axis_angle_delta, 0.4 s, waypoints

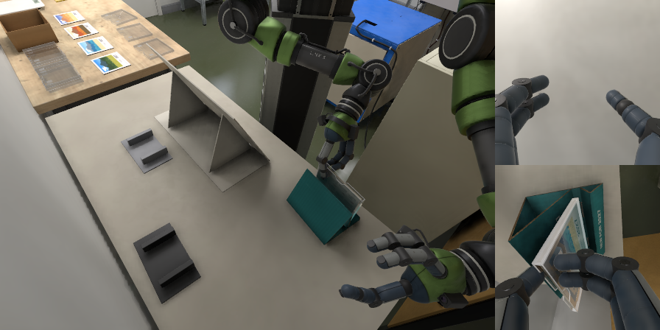R 346 61 121, 40 5 -91, -48 86 -16, 2, tips 0 -32 150, 12 -13 124, -12 -13 126. L 667 -4 303, 9 -96 25, 31 -21 -93, 66, tips 0 43 145, 12 -41 147, -12 -41 146. Base. Camera 778 -173 654, -63 1 -78, -4 100 5

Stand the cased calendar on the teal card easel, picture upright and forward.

right position: -0.1 0.0 -1.7; rotation: -0.46 -0.88 -0.08 0.7; gripper: 0.0; thumb: 0.0 1.9 -0.4; index: 0.0 0.0 0.4; middle: 0.0 -0.1 0.0
left position: 0.0 0.0 0.0; gripper: 6.6; thumb: 0.0 0.1 0.0; index: 0.0 0.0 0.0; middle: 0.0 0.0 0.0
base: 0.0 0.0 0.0
